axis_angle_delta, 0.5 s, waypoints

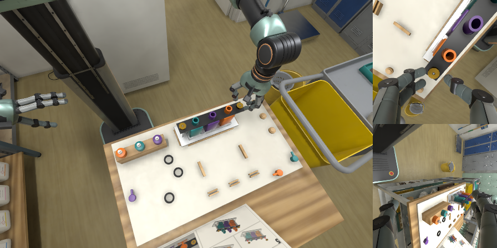R 188 -76 196, -3 76 -65, 1 65 76, 126, tips 0 -75 146, 12 74 147, -12 74 147. L 389 513 171, 0 0 -100, -86 -51 0, 31, tips 0 24 146, 12 -24 147, -12 -23 146. Base. Camera 568 173 692, -32 21 -92, 43 90 5

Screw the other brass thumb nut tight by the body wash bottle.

right position: 0.0 0.0 0.0; thumb: 0.0 0.0 0.0; index: 0.0 0.0 0.0; middle: 0.0 0.0 0.0
left position: 0.0 0.1 -2.9; rotation: 0.00 0.02 -1.00 0.5; gripper: 3.1; thumb: 0.0 0.0 0.0; index: 0.0 0.0 0.0; middle: 0.0 0.0 0.0
base: 0.0 0.0 0.0
